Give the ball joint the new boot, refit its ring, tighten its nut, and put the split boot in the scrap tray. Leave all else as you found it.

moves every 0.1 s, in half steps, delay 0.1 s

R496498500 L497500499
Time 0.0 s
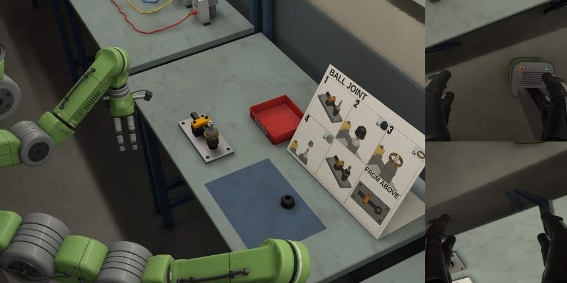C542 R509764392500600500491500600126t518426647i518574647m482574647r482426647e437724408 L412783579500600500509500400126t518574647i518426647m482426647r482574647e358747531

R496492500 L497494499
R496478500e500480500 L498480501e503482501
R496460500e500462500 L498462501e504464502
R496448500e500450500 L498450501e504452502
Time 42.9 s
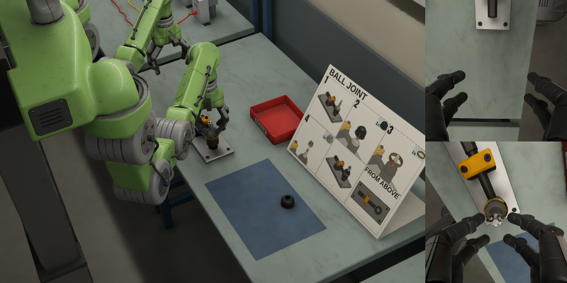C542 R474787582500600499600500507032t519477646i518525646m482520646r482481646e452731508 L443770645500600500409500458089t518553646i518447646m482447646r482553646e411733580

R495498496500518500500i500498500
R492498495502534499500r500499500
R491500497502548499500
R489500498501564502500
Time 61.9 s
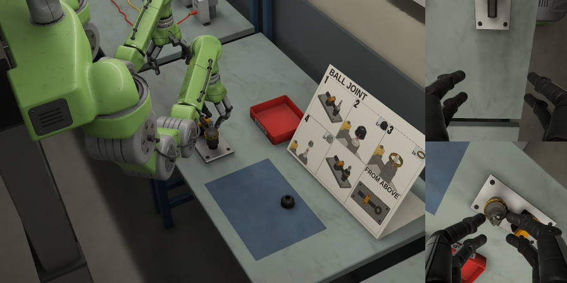C542 R476786590500600500416500555029t518478646i518523647m482523647r482477646e455738517 L443770645500600500409500458089t518553646i518447646m482447646r482553646e411733580

R506498487500590500500
R505500485500590500500
R504500483500588500500
R501498483500588500500
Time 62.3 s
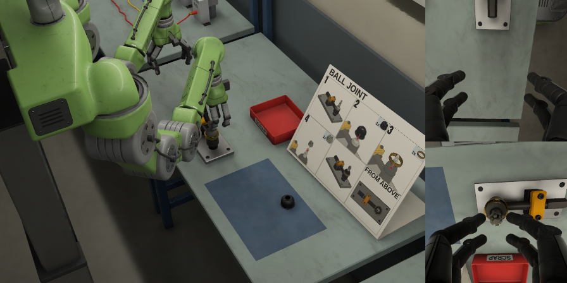C542 R478786588500600500467500595029t518478646i518523647m482523647r482477646e455740515 L443770645500600500409500458089t518553646i518447646m482447646r482553646e411733580

R499498484500582500500
R499498487500570500500
R498500489500554500500
R497500492500540500500
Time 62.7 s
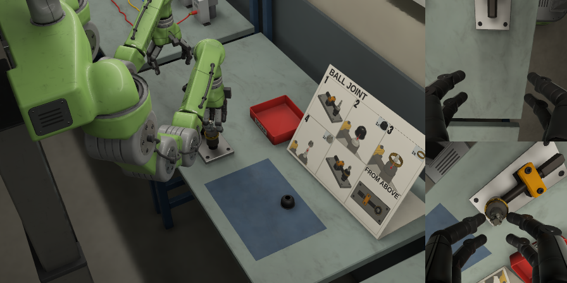C542 R478786585500600500525500597029t518478646i518523647m482523647r482477646e455743513 L443770645500600500409500458089t518553646i518447646m482447646r482553646e411733580

R498498494500526500500
hold
hold
hold
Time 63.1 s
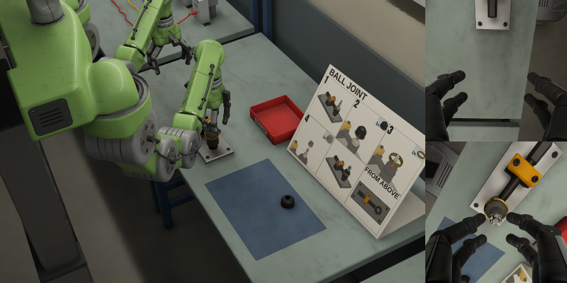C542 R478786584500600500545500590029t518478646i518523647m482523647r482477646e455743513 L443770645500600500409500458089t518553646i518447646m482447646r482553646e411733580

R498498497
hold
R498500497
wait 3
Ri500498500m500499500r500501500
Rt500505499i500492498m500492498r500508498
R498498497t500502500i500497500m500497500r500502500
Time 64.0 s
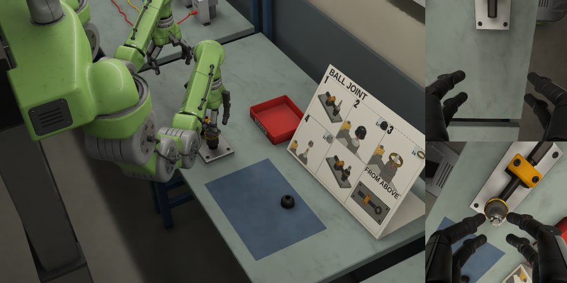C542 R478787584500600500544500590029t518478646i518523647m482523647r482477646e455743513 L443770645500600500409500458089t518553646i518447646m482447646r482553646e411733580

Rt500504499i500494499m500494499r500505499
Rt500510497i500487496m500487496r500513496
Rt500499501i500501501m500501501r500499501
Rt500501502i500503501m500499502r500501502
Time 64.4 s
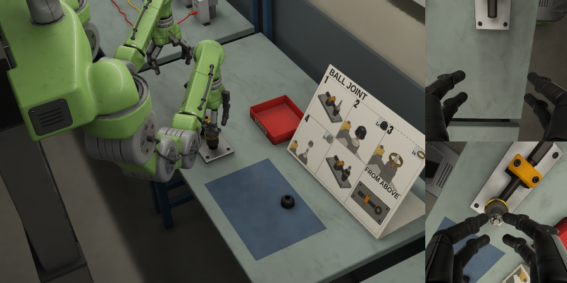C542 R478787584500600500544500590014t518485645i518515645m482512644r482488644e455743513 L443770645500600500409500458089t518553646i518447646m482447646r482553646e411733580

Rt500496502m500500503r500499503
Rt500498500r500503500
Rm500494500r500505500
Rm500494500r500505500
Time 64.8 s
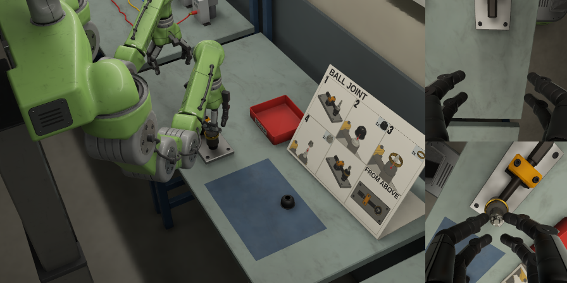C542 R478787584500600500544500590020t518482647i518518646m482513647r482486647e455743513 L443770645500600500409500458089t518553646i518447646m482447646r482553646e411733580

Rm500494499r500505500
Rm500494499r500505500
Rr500505500
Rt500504499i500494499m500494498r500505498
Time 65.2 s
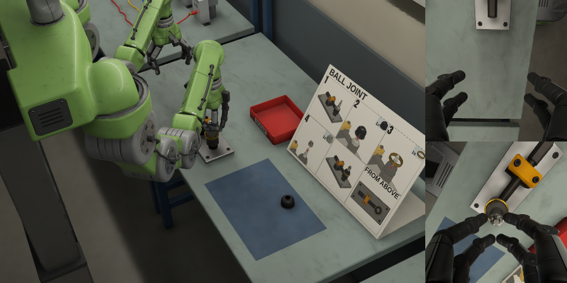C542 R478787584500600500544500590022t518481646i518519646m482506647r482492647e455743513 L443770645500600500409500458089t518553646i518447646m482447646r482553646e411733580

Rt500511496i500484494m500485492r500514492
Rt500504500i500496500m500498500r500503499
Rt500499501i500502500
Rt500503499i500492497m500491496r500509496
Rt500510496i500482493m500481490r500518491
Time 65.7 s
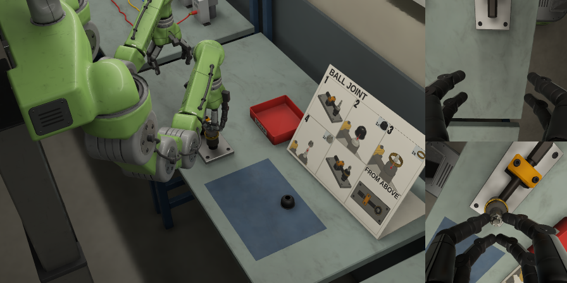C542 R478787584500600500544500590012t518486645i518514646m482504646r482494646e455743513 L443770645500600500409500458089t518553646i518447646m482447646r482553646e411733580

Rt500515493i500476489m500475485r500524486
Rt500513494m500476486
R498498497t500514494i500477489m500476486r500525486
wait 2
R499498498500484500500
R498498501500468500500
R499498503500460500500
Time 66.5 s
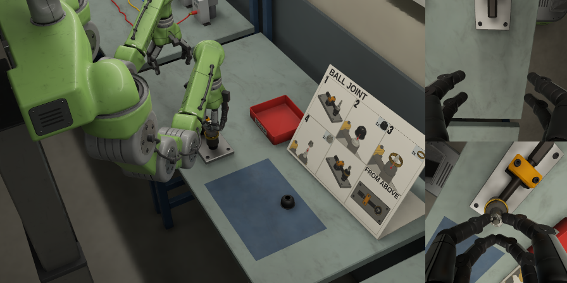C542 R478787584500600500541500591011t518487645i518514646m482504646r482494646e455743513 L443770645500600500409500458089t518553646i518447646m482447646r482553646e411733580

R499498503500460500500
R499498503500460500500
R499498503502460499500
R499498503502458499500
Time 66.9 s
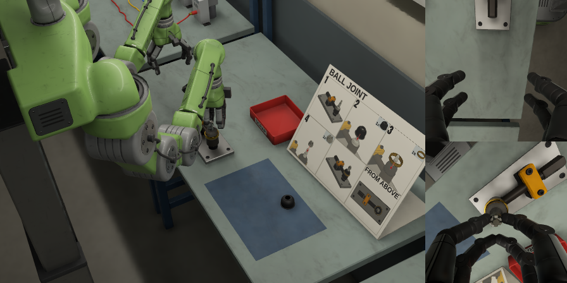C542 R478787586500600500510500600011t518487645i518514646m482504646r482494646e455742514 L443770645500600500409500458089t518553646i518447646m482447646r482553646e411733580

R499498503500460500500
R498498504500460500500
R498498504500460500500
R497498502500460500500
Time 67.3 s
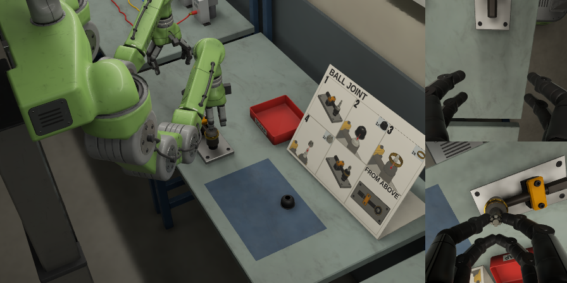C542 R478787587500600500484500599011t518486645i518514645m482504646r482494646e455741515 L443770645500600500409500458089t518553646i518447646m482447646r482553646e411733580

R497498502500460500500
R497498502500462500500
R496498500500462500500
R496498500501460502500
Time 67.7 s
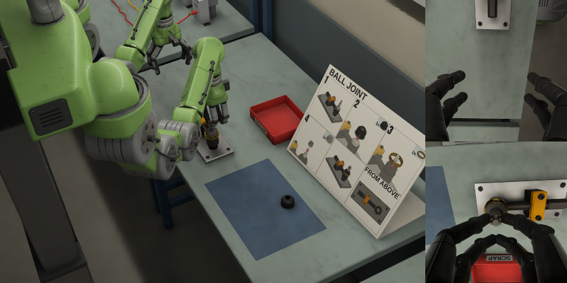C542 R478787588500600500456501590011t518486645i518514645m482504646r482494646e455740516 L443770645500600500409500458089t518553646i518447646m482447646r482553646e411733580

R494498502501460502500
R494498502502460499500
R494498502502460499500
R494498502500460500500
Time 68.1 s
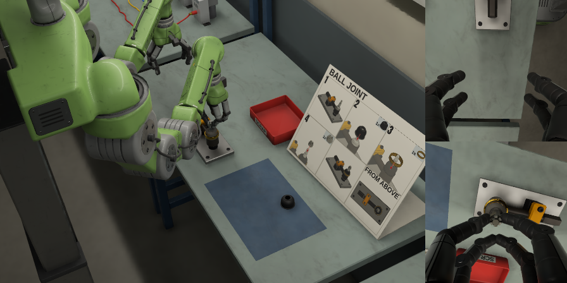C542 R477787589500600500432500573011t518486645i518514645m482504646r482494646e455739516 L443770645500600500409500458089t518553646i518447646m482447646r482553646e411733580

R496496500500462500500
R494496499500462500500
R493498500500460500500
R493498500500460500500
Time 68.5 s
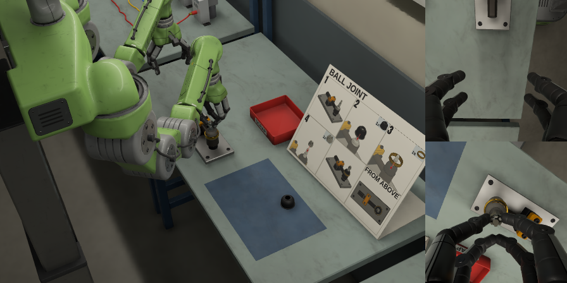C542 R476787590500600500414500551011t518486645i518514646m482504646r482494646e455738517 L443770645500600500409500458089t518553646i518447646m482447646r482553646e411733580

R493496497500460500500
R493496497500460500500
R493496497500462500500
R493496497500462500500
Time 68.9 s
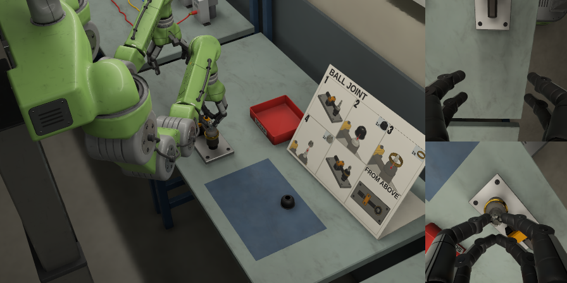C542 R475787591500600500403500524011t518486646i518514645m482504646r482494646e454737517 L443770645500600500409500458089t518553646i518447646m482447646r482553646e411733580

R492496498500462500500
R491496497502460499500
R492496495501460502500
R492496495500460500500
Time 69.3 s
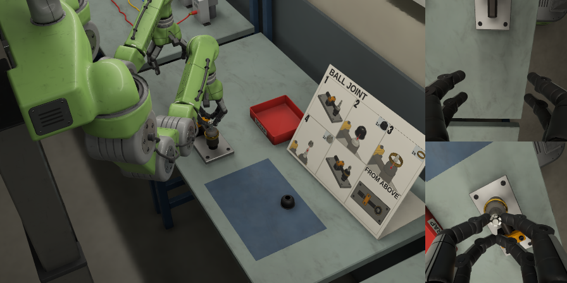C542 R474786591500600500400500495011t518486646i518513645m482504646r482494646e453737517 L443770645500600500409500458089t518553646i518447646m482447646r482553646e411733580

R492496495500462500500
R492496495500460500500
R492496495500460500500
R491496494500460500500
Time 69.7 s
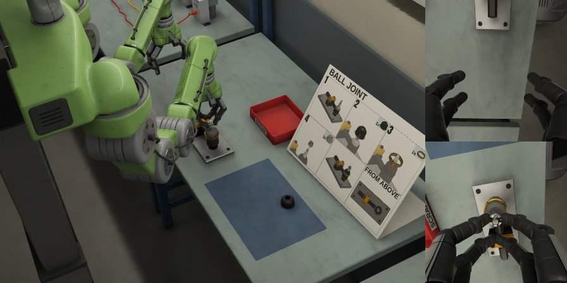C542 R472786591500600500406500467011t518486646i518513645m482504646r482494646e453737516 L443770645500600500409500458089t518553646i518447646m482447646r482553646e411733580

R491496494500462500500
R494496494500462500500
R493496493500460500500
R493496493500460500500
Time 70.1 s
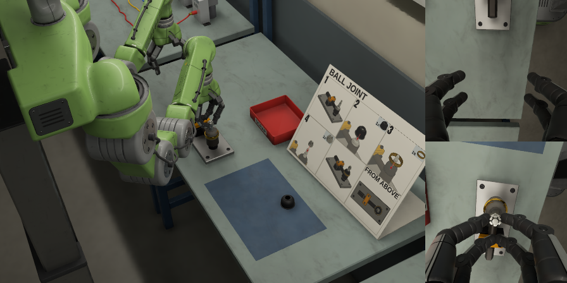C542 R471786590500600500421500438011t518486646i518513645m482504646r482494646e452737515 L443770645500600500409500458089t518553646i518447646m482447646r482553646e411733580

R495496492500460500500
R495496492500462500500
R495496492500462500500
R495496492500460500500
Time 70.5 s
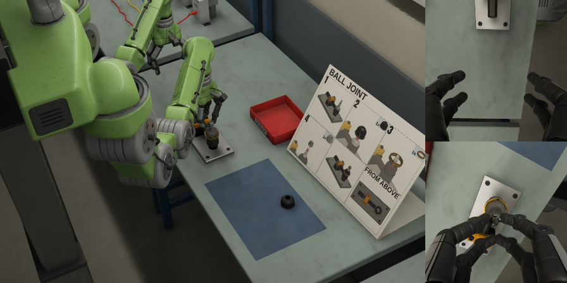C542 R470786589500600500442500418011t518486646i518513645m482504646r482494646e452737514 L443770645500600500409500458089t518553646i518447646m482447646r482553646e411733580

R495496492500460500500
R496496491500460500500
R497496492500462500500
R496496493500462500500t500516493i500479490
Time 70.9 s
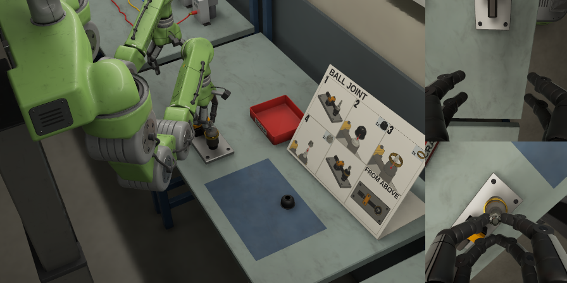C542 R469786588499600500465500406011t518486646i518513645m482504646r482494646e451737513 L443770645500600500409500458089t518553646i518447646m482447646r482553646e411733580

R495496492500460500500
R496496491500460500500
R496496491500460500500
R496496491500460500500
